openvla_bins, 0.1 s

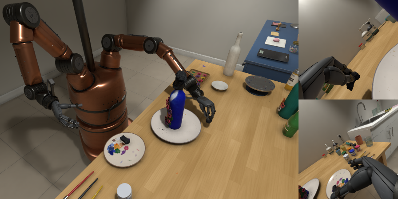R -300 63 793, 94 15 31, 9 76 -64, 81, tips 13 -10 103, 18 89 104, 3 89 105, -11 90 102. L 304 94 960, 24 96 14, -50 0 87, 0, tips 11 -33 105, 18 -42 105, 3 -44 106, -10 -39 102. Camera 739, 1 -78 -63

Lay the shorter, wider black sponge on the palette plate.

128 128 128 128 128 128 255 128 128 128 128 128 128 128 128 128 128 128 128 120 116 137 129 130 129 0 128 128 128 128 128 128 128 128 128 128 128 128
